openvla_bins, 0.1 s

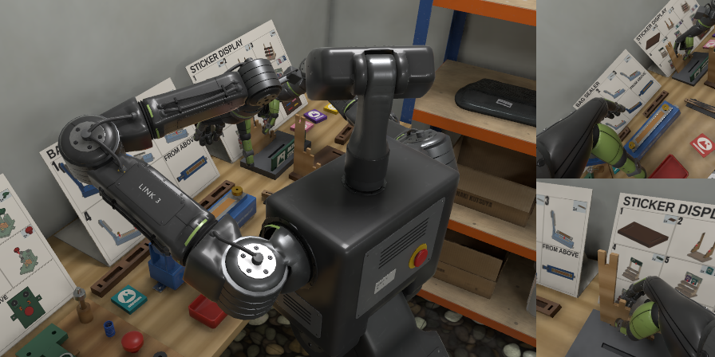R -24 -146 1617, -28 94 19, -83 -33 44, 22, tips 15 28 125, 23 66 126, 6 65 125, -10 40 66, -21 39 60. L -75 -60 1148, 0 80 60, 67 45 -60, 96, tips 15 12 123, 21 -106 124, 4 -106 125, -13 -107 122, -28 -104 102. Base. Camera 946, 0 -80 -60

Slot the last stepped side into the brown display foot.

128 128 128 128 128 128 60 128 128 128 128 128 128 128 128 128 128 128 128 128 128 128 128 128 128 128 128 128 255 128 128 128 128 128 128 128 128 128 128 128 128 128 128 128 128 128 128
